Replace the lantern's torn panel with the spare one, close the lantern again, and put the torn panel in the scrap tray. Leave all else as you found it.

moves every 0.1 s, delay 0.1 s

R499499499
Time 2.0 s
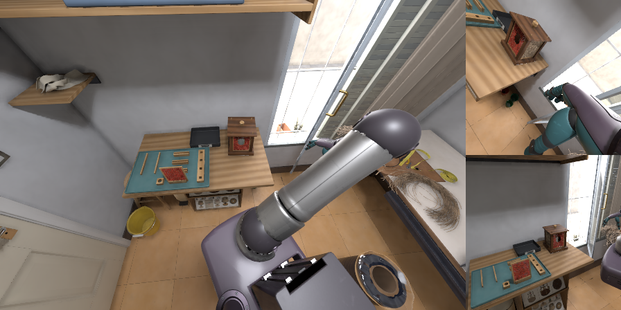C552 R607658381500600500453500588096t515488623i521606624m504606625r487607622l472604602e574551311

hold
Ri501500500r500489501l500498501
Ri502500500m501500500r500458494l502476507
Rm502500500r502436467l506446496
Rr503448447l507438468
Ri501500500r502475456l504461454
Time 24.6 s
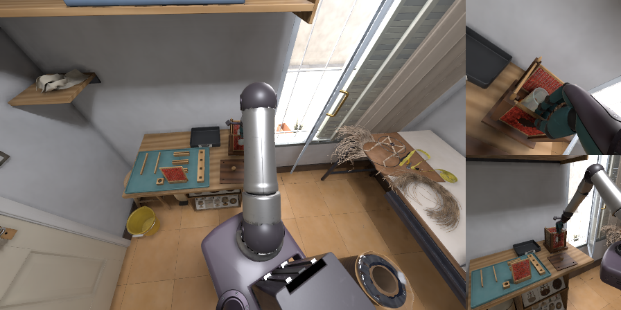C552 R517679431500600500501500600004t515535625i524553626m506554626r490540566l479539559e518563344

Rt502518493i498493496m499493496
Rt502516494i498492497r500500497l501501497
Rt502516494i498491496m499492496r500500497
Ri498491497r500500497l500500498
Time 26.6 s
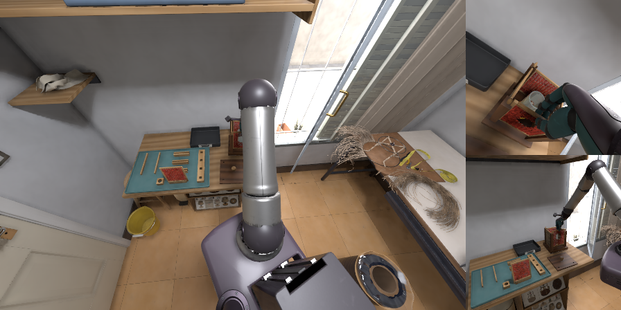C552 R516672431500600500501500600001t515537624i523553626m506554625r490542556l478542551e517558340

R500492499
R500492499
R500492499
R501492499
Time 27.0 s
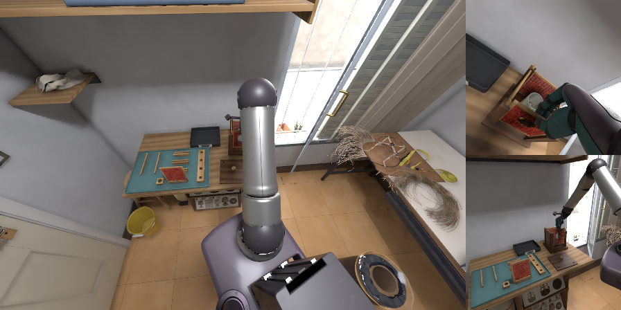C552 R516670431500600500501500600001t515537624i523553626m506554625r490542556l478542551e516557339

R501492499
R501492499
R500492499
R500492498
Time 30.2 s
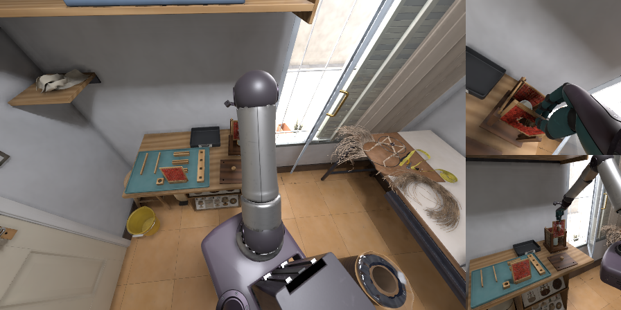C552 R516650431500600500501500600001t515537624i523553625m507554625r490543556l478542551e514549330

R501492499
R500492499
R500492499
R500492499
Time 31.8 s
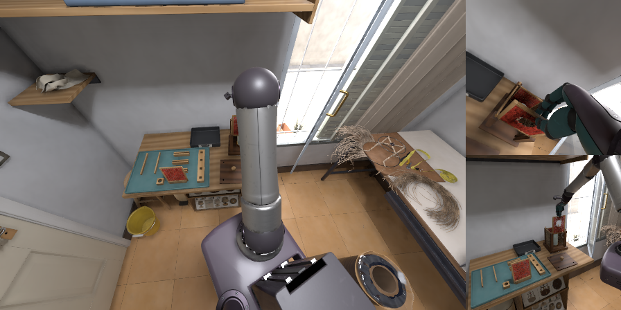C552 R517640431500600500501500600001t515537624i523553625m507554625r490543556l478542551e513546326

R500492499
R500492499
R500492499
R500492499t503516494m499492496
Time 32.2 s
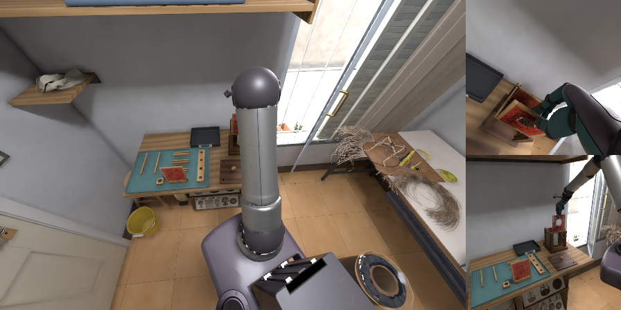C552 R517637431500600500501500600001t515537624i523553625m507554625r490543556l478542551e513545325

R500492499
R501492499
R501492498
R501492498
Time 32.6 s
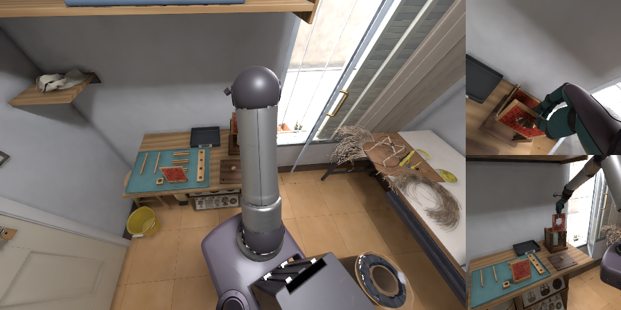C552 R517635431500600500501500600001t516537624i523553625m507553625r490543556l478542551e513545324

R500492498
R500492499
R500492499
R501492499
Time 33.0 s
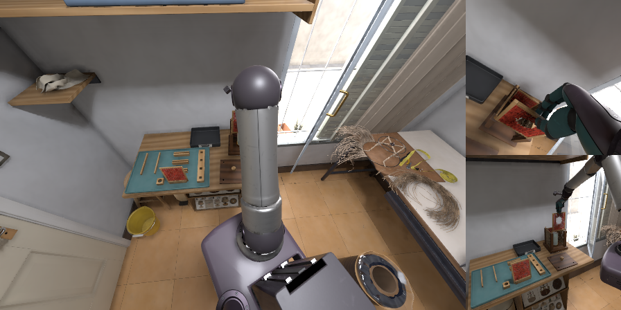C552 R516632431500600500501500600001t516537624i523553625m507553625r490543556l478542551e513544323

R501492499
R500492499
hold
hold
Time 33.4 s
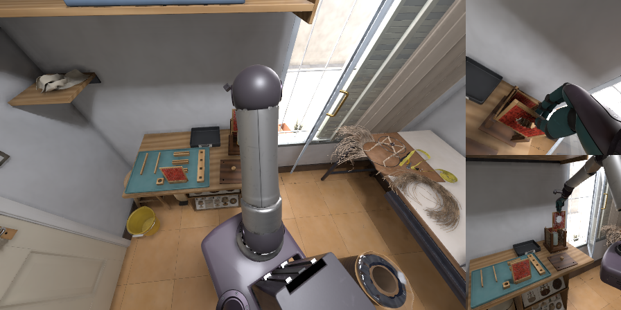C552 R516630431500600500501500600001t516537624i523553625m507553625r490543556l478542551e513544322

hold
R501492499
R500486499i499492497
R491480501502499500500
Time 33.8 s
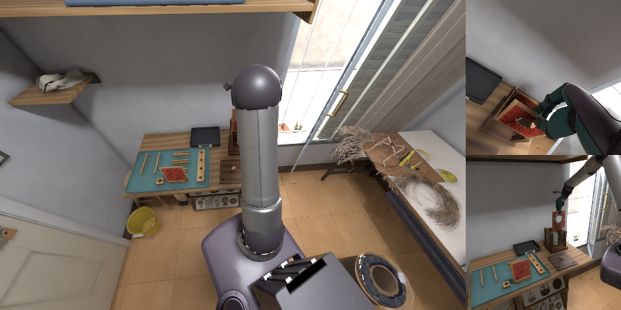C552 R516629431500600500501500600001t516537624i523553625m507553625r490543556l478542551e513543322

R481480503504499500500
R468485507506498500500
R459492509506498500500
R454498510507497500500
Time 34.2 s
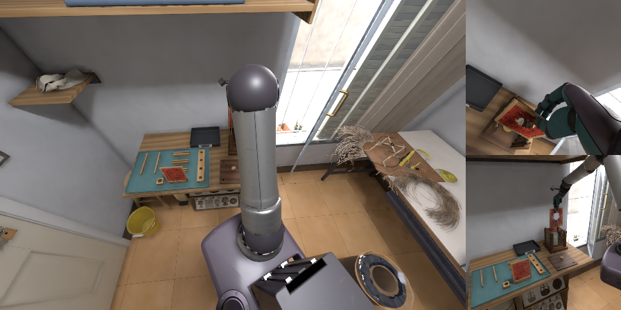C552 R504618438500600506498494600001t516537624i524553625m507553625r490543556l478542551e507538325

R453500511508497500500
R454500511508497500500
R454500510508498500500
R454501510508498501500
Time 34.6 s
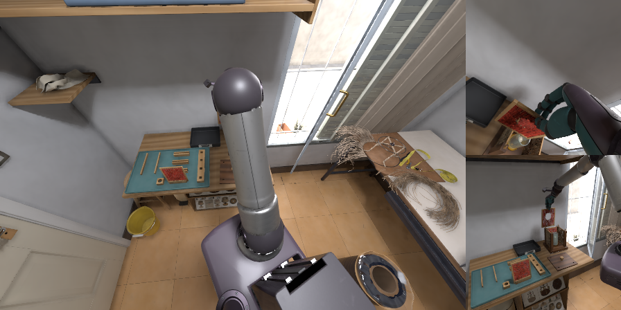C552 R493623438500599513496487599001t516537624i524553625m507553625r490543556l478542551e504544320

R453501511508498501500
R453502511508497500500
R453502511508497500500
R455507510510498500500
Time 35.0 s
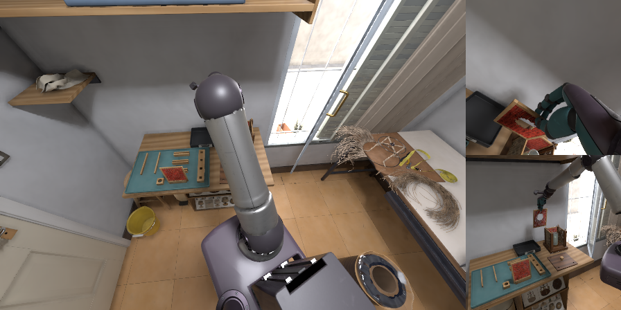C552 R474624443499597523493477597001t516537624i524553625m507553625r490543556l478542551e492549322

R458514510512498501500
R463525510514499501500
R469533510515499501500
R473538510516500501500
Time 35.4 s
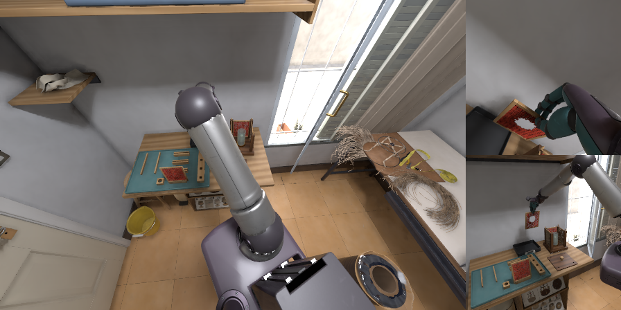C552 R459624451497593536491464593001t516537624i524553625m507553625r490543556l478542551e481549327

R475539510517500502500
R477540509517500502500
R479541509516500502500e451563499
R485543508515500501500
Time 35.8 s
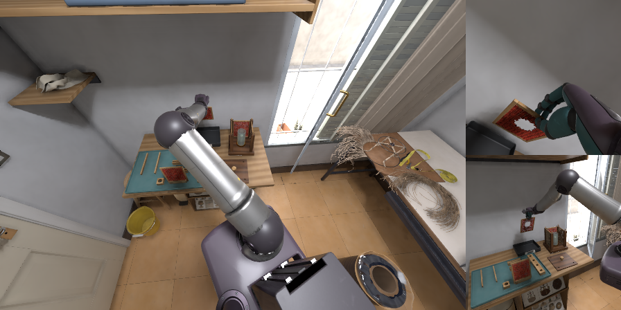C552 R453643451496585553492447584001t516538624i524553625m507553625r490543556l478542551e465570323

R491545507513500501500
R497547506511500501500
R499548506510500501500
R501549506510500501500
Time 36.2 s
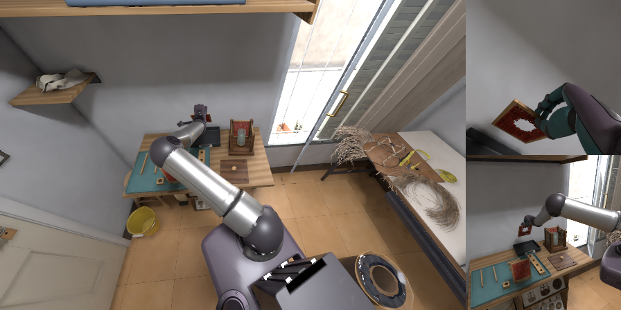C552 R449659454495576565493435576001t516538624i524553625m507553625r490543556l478542551e453592323

R501549505509500501500
R501549504508500501500
R501548504507500501500
R501546504505500501500
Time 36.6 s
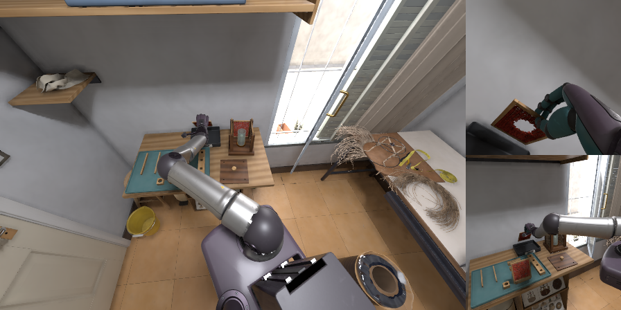C552 R449676456494569572493428569001t516538624i524553625m507553625r490543556l478542551e449614324

R502541503504500501500
R502533502
R502524501
R501513501
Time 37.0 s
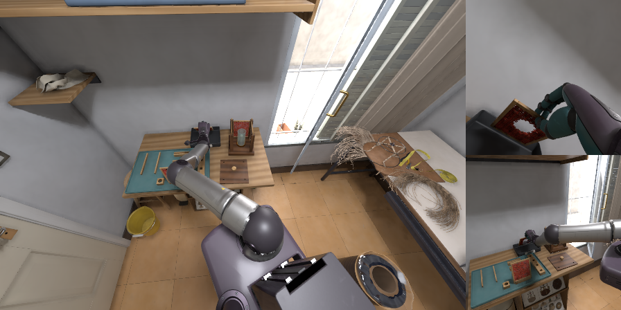C552 R449690458494566575494425566001t516538624i525553625m507553625r490543556l478542551e452628327

hold
hold
hold
hold
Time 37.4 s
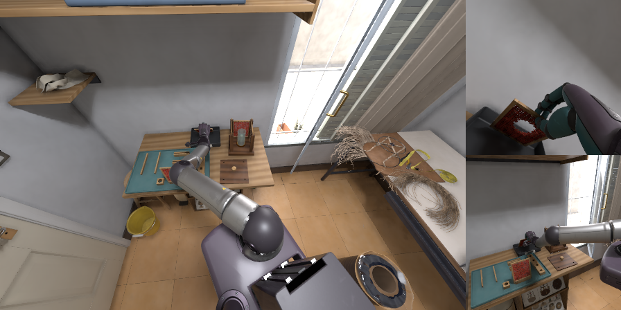C552 R449692458494566575494425566001t516538624i525553625m507553625r490543556l478542551e453631328

hold
hold
R503498500
hold
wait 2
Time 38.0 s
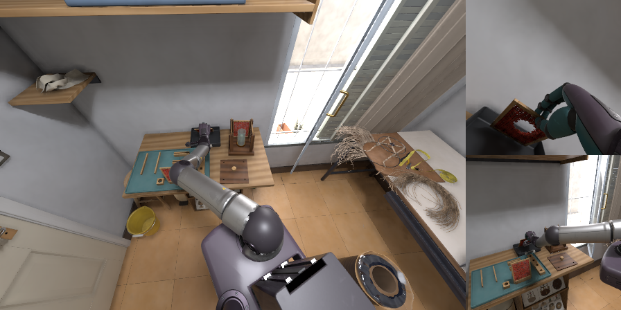C552 R449692458494566575494425566001t516538624i525553625m507553625r490543556l478542551e453631328

hold
R501500501
R501501503
R500503506
R500505508
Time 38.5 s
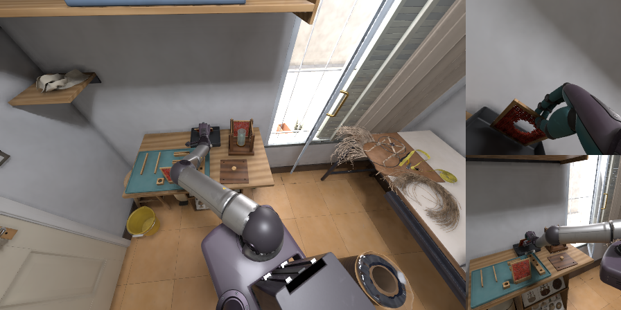C552 R449692459494566575494425566001t516538624i525553625m507553625r490543556l478542551e454631329

R500506508t503515495
R501507507
R501507502500500500500e504509502
R502507497
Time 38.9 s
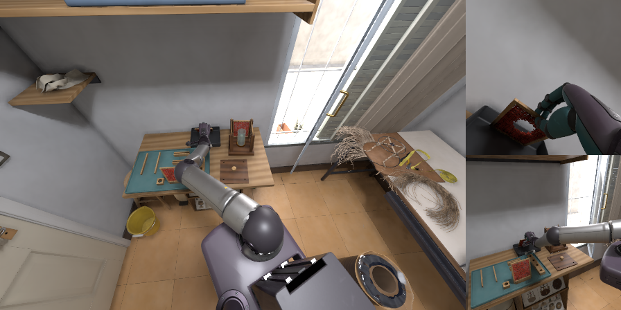C552 R449695462494566575494425566001t517538624i525554626m507553625r490543556l478542551e456633331

R501507492
R502507491
R502508491
R503508491
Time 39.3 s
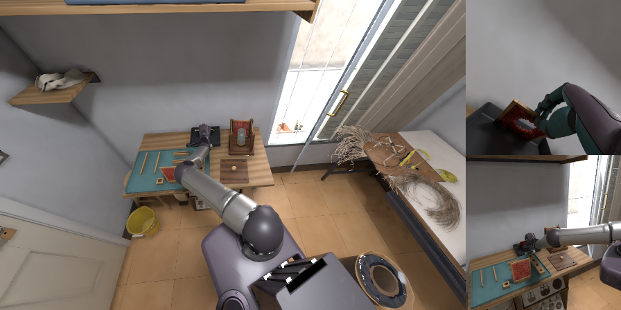C552 R449697460494566575494425566001t517538624i525553625m507553625r490543556l478542551e456634330

R502509491
R502508491
R502507493
R502505495
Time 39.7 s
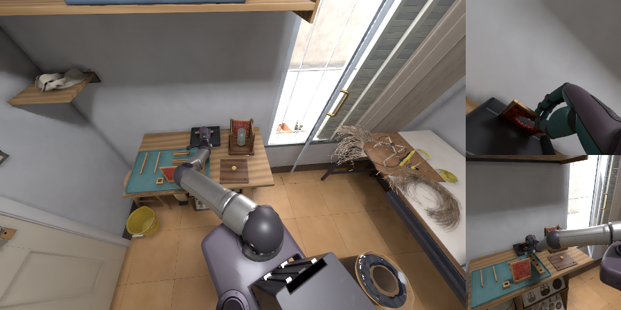C552 R449700457494566575494425566001t517537624i524553625m507553625r490543556l478542551e455636329

R502503497
hold
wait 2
R502501500499501500500t501508497i499496498m499496498
R502504500498501500500t500501500i500499500m500499500
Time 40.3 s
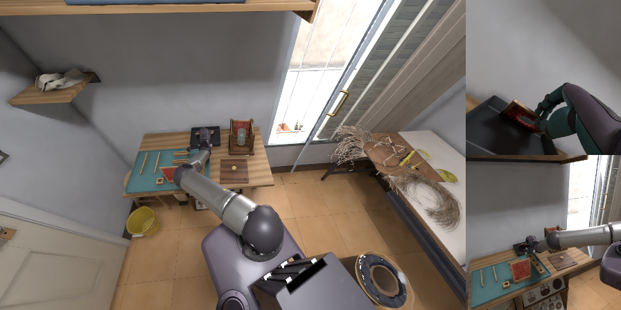C552 R449701456494566575494425566001t517537624i524553625m507553625r490543556l478542551e455637328

R501507500497500500500t500498500i500502500m500502500
R501510499495500500500t500496500i500505500m500505500
R501511499492500499500t500490499i501512500m500513499r500499502l500499501
R501511499489500499500t499481499i500517500m500519500r500498504l501498505
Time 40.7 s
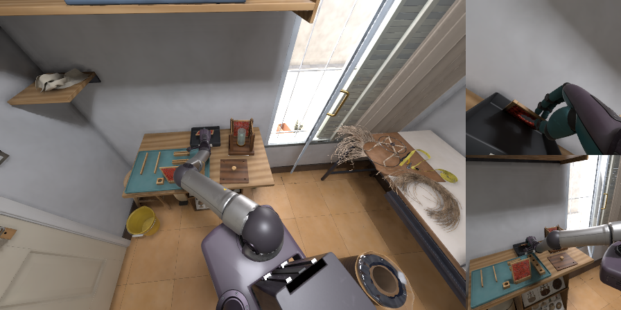C552 R449704456494568573494427568006t516534624i525555625m507555625r490543556l478542551e455637329

R501510499487500499500t499485500i499517500r500499503l500499503
R501509500486500499500t499491500i499510500r500499506l501498505
R501507501486500499500t500498500l500500503
R501505502486500499500r500499505
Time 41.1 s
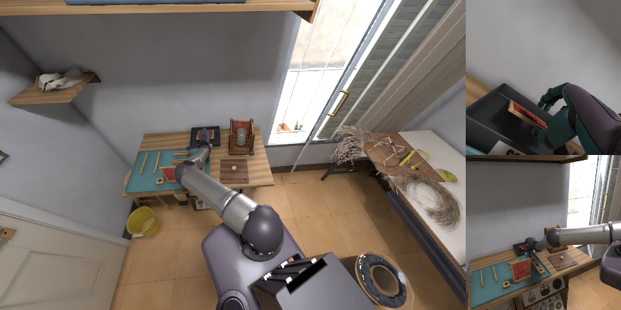C552 R449708455495578562493437578041t515517624i524573625m507573625r490541560l478541555e456634331

R501503503486500499500r500500502l500500502
R501502503486500499500r500500502
R501500503487500499500l501499502
R501500503487500499500
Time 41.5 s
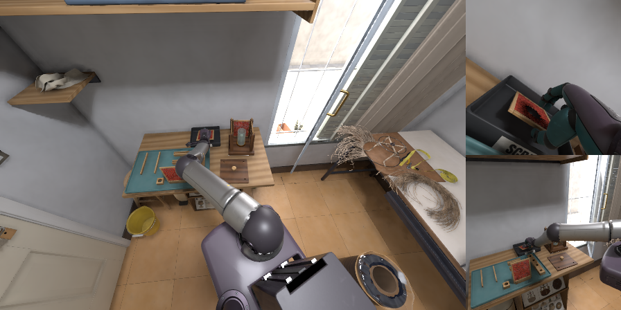C552 R449711456497588547492453588043t515516624i524574625m507574625r490540565l478540558e459627336

R501499502489500499500t500501501
R501500501491500499500t500502501
hold
hold
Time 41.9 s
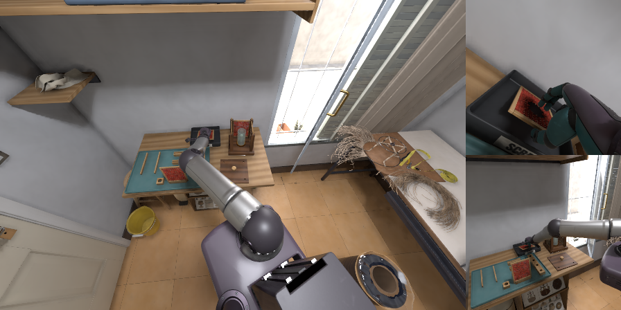C552 R449711456498593536492464593042t515517625i524574625m507574625r490541566l479539559e462625338

R501498500499500500500
hold
Rt500501499
hold
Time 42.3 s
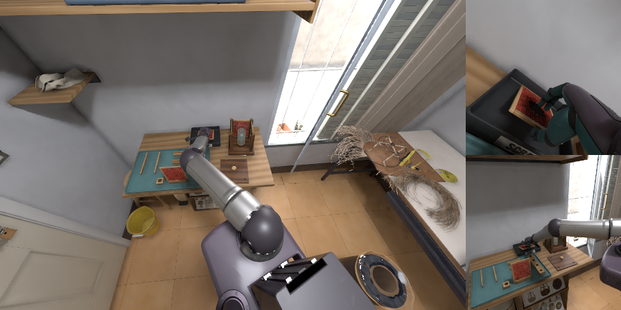C552 R449711457498594534492466594041t515518625i524574625m507574625r490541566l479539559e462625339

R502499499
R502499498
R502500496t500499500
R502499494
R502498493
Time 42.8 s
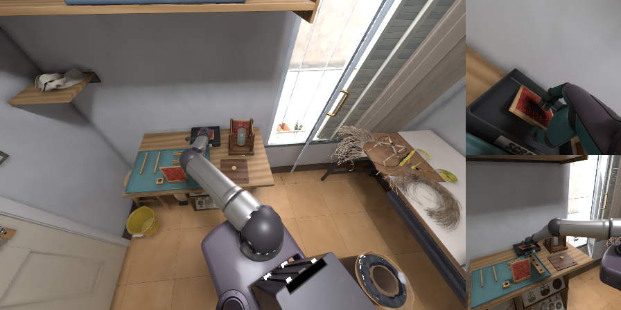C552 R449711456498594534492466594041t515518624i524574625m507574625r490541566l479539559e462624339

R502497493
R502496493t500502500
R501495493
R502494494
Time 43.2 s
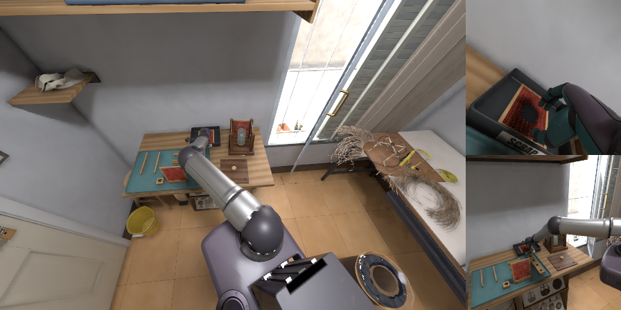C552 R449711454498594534492466594041t515518624i524574625m507574625r490541566l479539559e462621339

R501495496
hold
hold
hold
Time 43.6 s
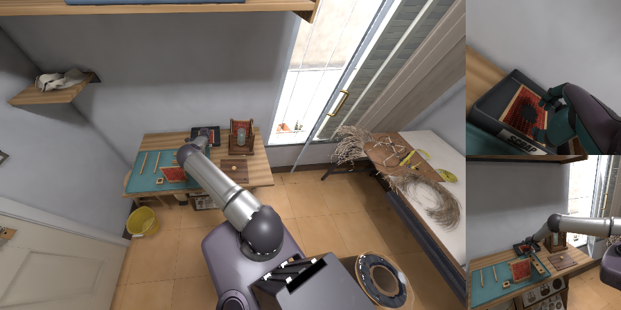C552 R449709453498594534492466594040t515519624i524574625m507574625r490541566l479539559e461618338

R502492497499500500500
R502483495498500500500t500505500i499497500m499498500
R502471492496500500500t500503500
R503463489494500500500t500506500i499497500m500497500r500500499
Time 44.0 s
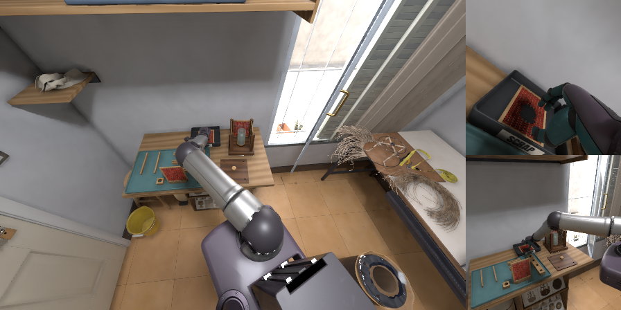C552 R449705451498595532492468594035t515522624i523572625m506573625r490541566l479539559e462612338

R502455486493500500500t500499500i500499500m500501500r500499500
R500451482492499500500t500505499i500497499m500498499r500500499l500500499
R494452476492499500500t500498500i501500500m500500501r500500501l500499500
R489457470491500500500
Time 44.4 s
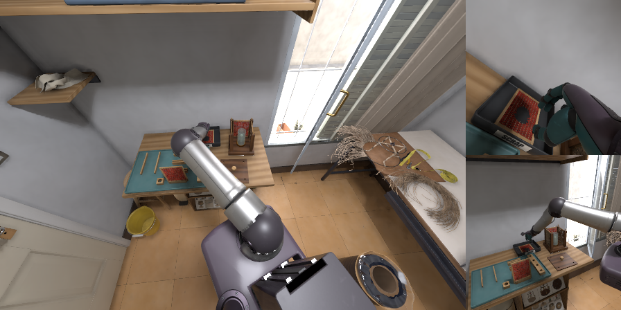C552 R449691447498597525491475596031t515524624i523570625m506571624r490540565l479539559e463598337

R483465463492500500500m500500501l500500501
R479472459493500499500i500501500
R476477457494500499500
R475480456494500499500
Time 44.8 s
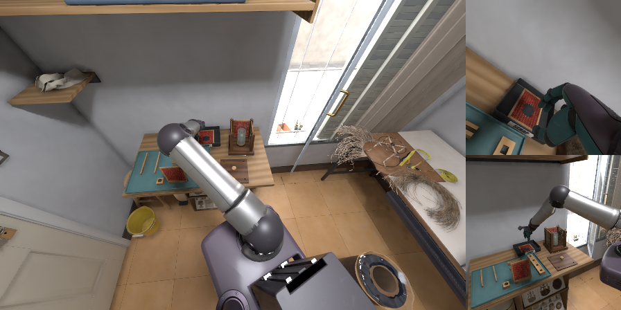C552 R443680434498599516491484598034t515522624i524571625m506571626r490540566l479539560e460584328

R475481456494500499500
R475482456494500499500
R474482457494500499500
R474482456493500500500
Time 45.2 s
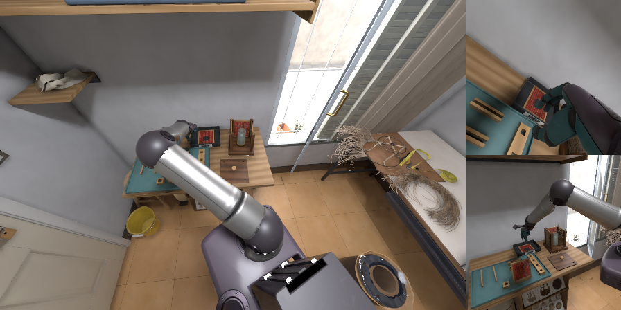C552 R431668423499600509490491599034t515522624i524571625m506571626r490540567l479539560e452573318

R475482456494500500500
R476484455494500500500
R477490452496500499500
R478494450497500499500
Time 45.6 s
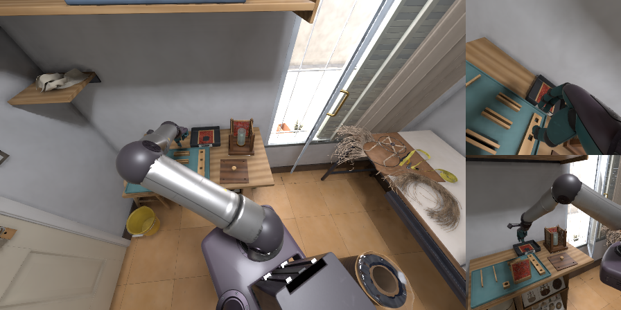C552 R422663407499600502490498599034t515522624i524571625m506571626r490540567l479539560e448569306

R480501448
R483505448499500500500
R486508451499500500500
R488509456
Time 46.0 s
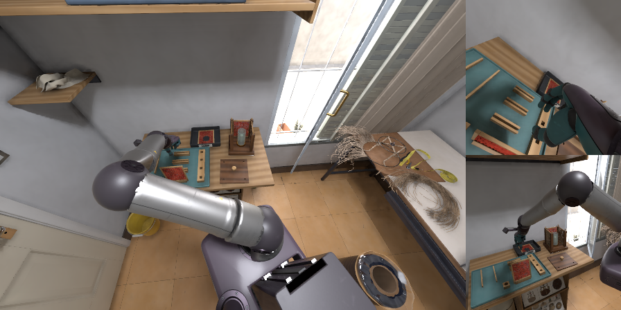C552 R416667384500600501491499600034t515522624i524571625m506571626r490540567l479539560e446572285

R490507465
R493506474
R496503485
hold
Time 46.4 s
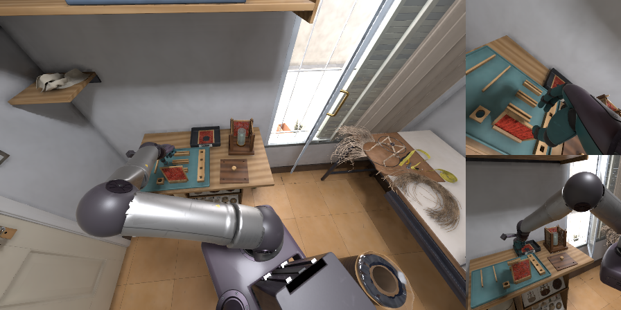C552 R412670372500600500491500600034t515522624i524571625m506571626r490540567l479539560e444573274

hold
hold
R502502499t500504500i500496500m500496500
R502506499i500498500m500497499r500500499l500500499
R503512499i500497500m500497500l500500499
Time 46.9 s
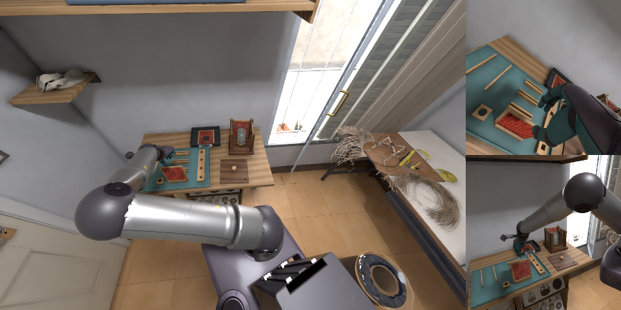C552 R412671371500600500491500600031t515524624i524570625m506569626r490540566l479539560e444573273

R503515499t500505499i499498499m500497499
R503518499t500499500i499500500m500501500l500500501
R503518499t500505499i500497500m500498499l500500499
R502518499t500498501i501502501m500501501l500500501
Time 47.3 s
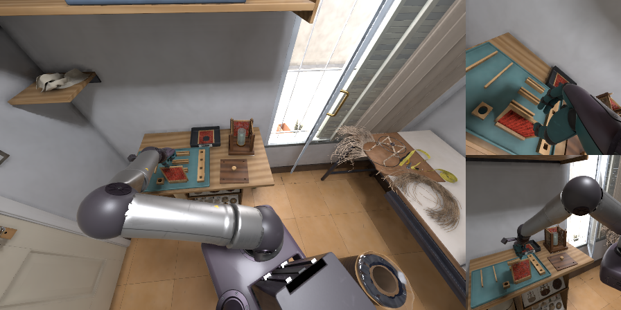C552 R412675371500600500491500600025t515528624i523567625m506567625r490540566l479539559e443575274

R502517499t500504500i500499500m500497500l500500499
R502515499t500498501m500501501l500500501
R502511500
R501506500
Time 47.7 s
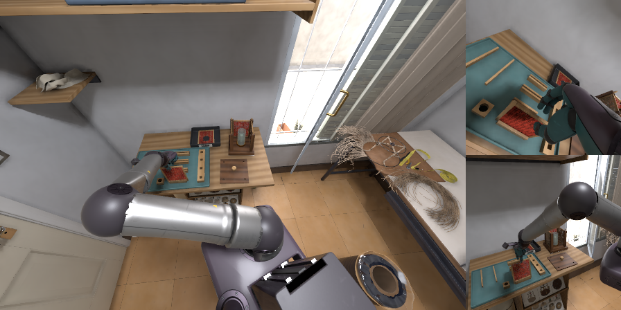C552 R413682371500600500491500600023t515529624i523567625m506566625r490540566l479539559e441579275

hold
hold
hold
R501500499t500506500i501496501m500494500
R500500500i501496501e497505497
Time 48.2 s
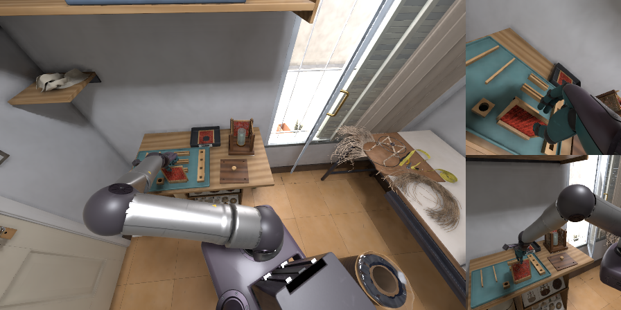C552 R412684371500600500491500600025t515527625i523567625m506568626r490540566l478539560e441580276

Ri500495500m500494500
R500499500t500505500i500492500m500494500
Rt500505500m500494500
Rt499505500i500493500m500494500
